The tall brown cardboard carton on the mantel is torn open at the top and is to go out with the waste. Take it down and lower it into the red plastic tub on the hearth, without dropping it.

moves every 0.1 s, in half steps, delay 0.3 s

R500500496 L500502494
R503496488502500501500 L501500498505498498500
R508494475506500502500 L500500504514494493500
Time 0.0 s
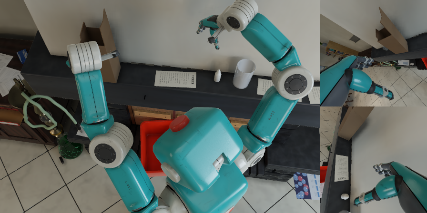C560 R526654394500600500441500581063t510492581i514569582m503570583r492570580l481569568e572646351 L446648362500600500559500419063t510508581i514431582m503430583r492430580l481431568e465650312

R514490460507498505500 L500500511524490488500
R519484447508498507500 L499500517529488486500
R525482439510498508500 L498500521532488485500
R529482434511498509500 L499500523533488483500
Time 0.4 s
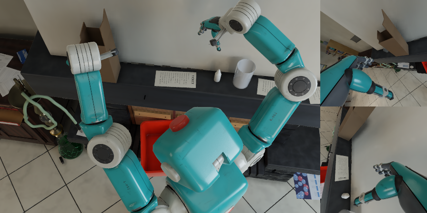C560 R527653391499600502441498581063t510492581i514569582m503570583r492570580l481569568e574646349 L446647364503600506561503421063t510508581i514431582m503430583r492430580l481431568e464651312

R530480432511498509500 L499500523535486484500
R530480432512500507500 L499500523535486484500
R527480435512500507500 L497502523533486483500
R523480438511498509500 L499502523533486483500
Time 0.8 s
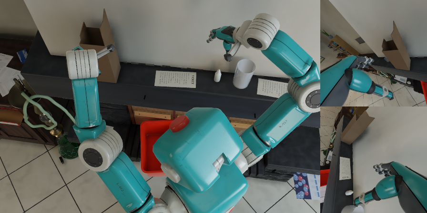C560 R533650379492599510440487579063t510492581i514569582m503570583r492570580l481569568e583650344 L446647370513594530569513429063t510508581i514431582m503430583r492430580l481431568e458656312

R521484444510498508500 L501502524535486484500
R520488452508498506500 L503502525535488484500
R516490461507498505500 L501504524535488484500
R512492470 L501506524533486483500
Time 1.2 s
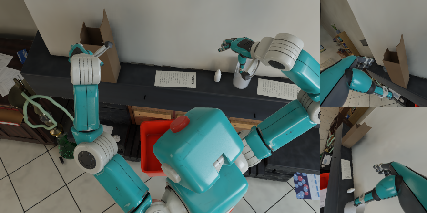C560 R538645366486597518441477577063t510492581i514569582m503570583r492570580l481569568e589654339 L446647377518582554578521442063t510508581i514431582m503430583r492430580l481431568e453663313

R506494479502500501500 L502508522533486483500
L504508523535486484500
L504508521533486483500
L504510521530488484500
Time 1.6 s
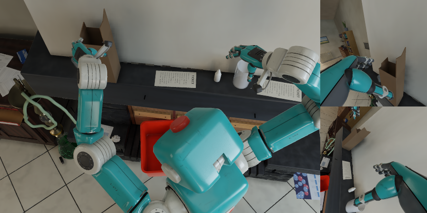C560 R542644360482596522441472575063t510492581i514569582m503570583r492570580l481569568e592656336 L446648383521563574586524455063t510508581i514431582m503430583r492430580l481431568e450670314

L504508517526490489500
L502506512521492491500
L500504504511496494500
hold
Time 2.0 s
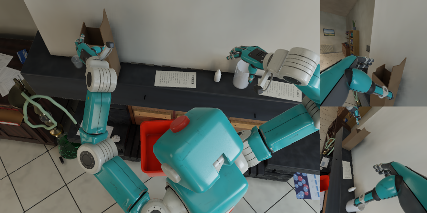C560 R542644359483596522441472575063t510492581i514569582m503570583r492570580l481569568e592656336 L447649389519542589592523469063t510508581i514431582m503430583r492430580l481431568e450678317

L500500496
hold
L500500496502500501500
hold
hold
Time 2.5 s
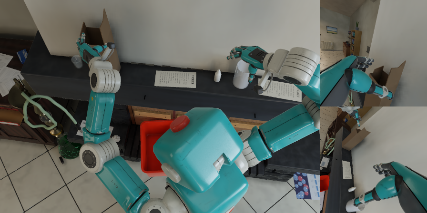C560 R542644359483596522441472575063t510492581i514569582m503570583r492570580l481569568e592656336 L447650391518535592594522474063t510508581i514431582m503430583r492430580l481431568e451681318

R499498493
hold
hold
hold
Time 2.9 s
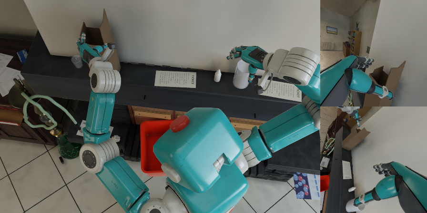C560 R542644359483596522441472575063t510492581i514569582m503570583r492570580l481569568e592656336 L447650391518534592594522474063t510508581i514431582m503430583r492430580l481431568e451681318

L502506516t500494501i500506501m500507500r500507500l500505503
L505514541498500499500t500488501i500512501m500512500r500512500l500509504
L510518556t500487500i500513500m500512500r500512500l500510504
L512518561t500489500i500510500m500512500r500512500l500510502
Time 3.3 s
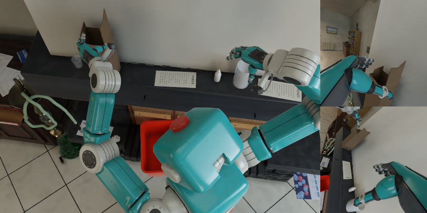C560 R542643359483596522441472575063t510492581i514569582m503570583r492570580l481569568e592656336 L447650391518534592594522474063t510508581i514431582m503430583r492430580l481431568e451681318

L511516552t500490500i500510500m500512500r500512500l500507501
L507510535t500494500i500503500m500503500r500507500l500507500e537472515
L501504513t501479496i500511498m500505499r500505500l500505500
Lt500493499i500505499
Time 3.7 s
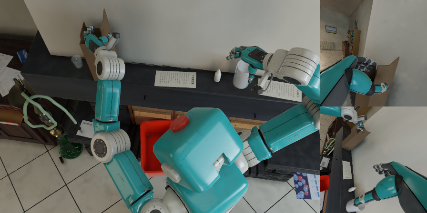C560 R542643359483596522441472575063t510492581i514569582m503570583r492570580l481569568e592656336 L449654405518535592594522473038t510493582i514445583m503445583r492445580l481444572e458679323

L499500493t502480493i500513497m500509498
Lt499507502i500498501m500501501
Lt499501502i500502501m500503501r500505500l500505500
Lt499505503i500501501m500503501
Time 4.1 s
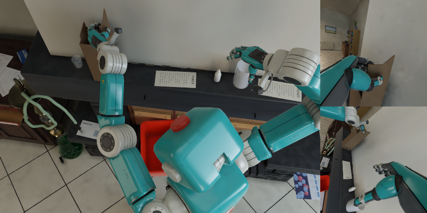C560 R542643359483596522441472575063t510492581i514569582m503570583r492570580l481569568e592655335 L449655408518535592594522473016t510479581i514455582m503452582r492452580l481450572e462675325

Lt500498500i500504500m500505500r500505500l501505500
Lt500495500i500505500m500505500r500505500l501505500
Li500504500m500505500r500505500l500505500
Li500504500m500505500r500506500l500505500
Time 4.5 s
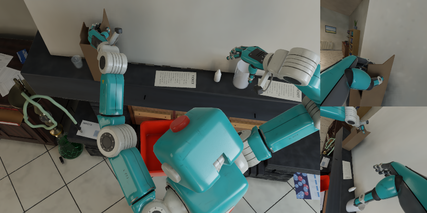C560 R542643359483596522441472575063t510492581i514569582m503570583r492570580l481569568e592656335 L450655409518535592594522473012t510479582i514458583m503456583r492456580l481454572e463675325

Lt500496500i500505500m500505500r500506500l500505500
Lt500495500i500505500m500505500r500506500l500505500
L501498492t500499500i500502500r500506500l500506500
L503490482t501491497i499505498m500501499l500506500
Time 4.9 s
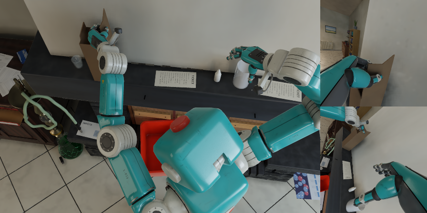C560 R542643359483596522441472575063t510492581i514569582m503570583r492570580l481569568e592656335 L449655408518535592594522474003t510476582i514462583m503462583r492462581l482460572e463675325

L504482469t502483492i499509496m500502498
L507480451500502500500t503478488i499511494m500504497
L511480431500506500500t502480489i499512494r500501499
L516484414500512500500t501481490i499515493m501506497r501505497l501501500
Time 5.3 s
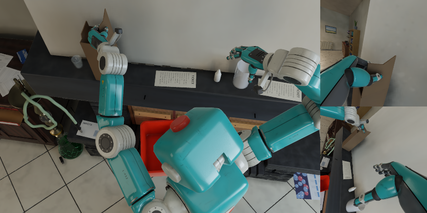C560 R542643359483596522441472575063t510492581i514569582m503570583r492570580l481569568e592656335 L450654407518535592594522474000t510474583i514464583m503465583r492468581l481467572e462675325

L519488402502516501500t501483491i501516493
L519490402502516501500t500483492r501502499
L517492412500516500500t499482491e461512458
L513494432500512500500e469506464
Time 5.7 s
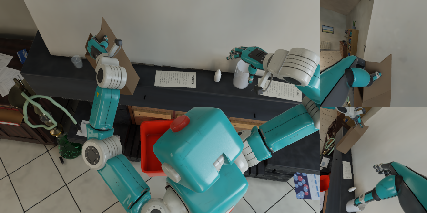C560 R542643359483596522441472575063t510492581i514569582m503570583r492570580l481569568e592656335 L453650392523535591592522468000t512471581i513462583m503466582r492470579l482468572e452680319

L507498451500508500500
L504500474
L503498488t498481490m499504498
L500498496500502500500
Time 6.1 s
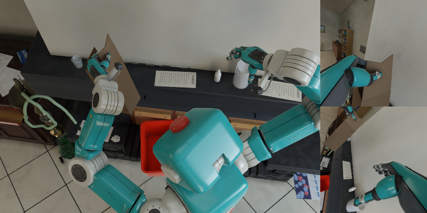C560 R541643359483596522441472575063t510492581i514569582m503570583r492570580l481569568e592656336 L456649376531534588589522460000t512472582i513463583m504466582r492470579l482469572e444683310

hold
hold
hold
Lt497482491m501503499
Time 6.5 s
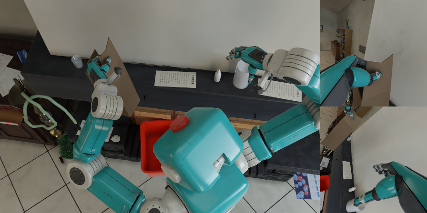C560 R542643359483596522441472575063t510492581i514569582m503570583r492570580l481569568e592655336 L457649374533535588588522458000t512472582i513463583m502466582r492470580l482469572e443683309

L500498494
L501496492
hold
hold
